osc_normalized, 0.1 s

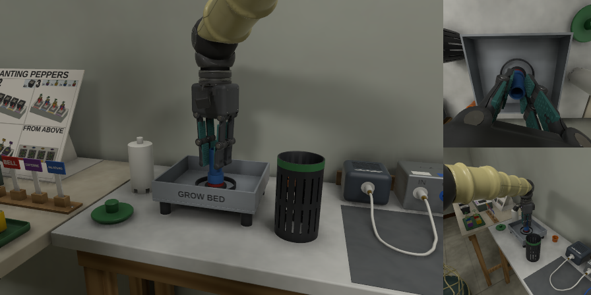R 836 74 903, 0 0 -100, -10 99 0, 23. Camera 353 -342 1099, 74 62 -27, 64 -77 0

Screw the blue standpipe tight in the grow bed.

[0.000, -0.001, 0.000, -0.001, 0.000, -0.316, 0.79]
